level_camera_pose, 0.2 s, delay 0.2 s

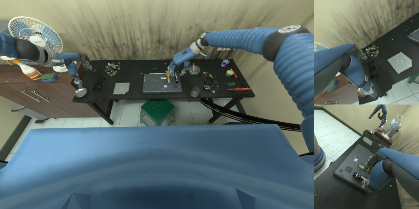R 179 646 698, -2 100 0, -100 -2 -2, 44, tips 26 40 198, 42 110 200, 11 110 199, -19 64 107. L -512 531 550, 0 100 0, 2 0 -100, 146, tips 26 11 198, 42 -161 200, 11 -161 200, -18 -64 106. Camera 1487, 0 86 51, 100 0 0
R545661425498600500400498498044t500500500i500500500m500500500r500500500 L372633388500600500502500400146t500500500i500500500m500500500r500500500

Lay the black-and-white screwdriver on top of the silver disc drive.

R544664425498600500400498498044
